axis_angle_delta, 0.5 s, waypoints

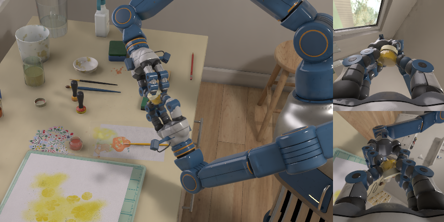R 465 -335 258, 17 85 -50, -4 51 86, 23, tips 0 -22 115, 17 22 117, -18 25 119. L 465 -299 237, 4 -74 67, -7 67 74, 27, tips 0 26 116, 16 -24 118, -16 -24 117. Camera 1175 610 1142, -49 -61 -63, -80 60 5

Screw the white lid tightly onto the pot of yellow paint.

right position: 0.1 0.1 0.0; rotation: 0.53 -0.84 0.07 0.3; gripper: 0.8; thumb: 0.0 0.2 -0.1; index: -0.1 -0.3 -0.1; middle: 0.3 -0.6 -0.2
left position: -0.1 -0.1 0.1; rotation: -0.66 0.37 -0.65 0.4; gripper: 1.2; thumb: 0.0 -0.6 -0.2; index: -1.5 0.7 -0.4; middle: 0.9 0.2 -0.1
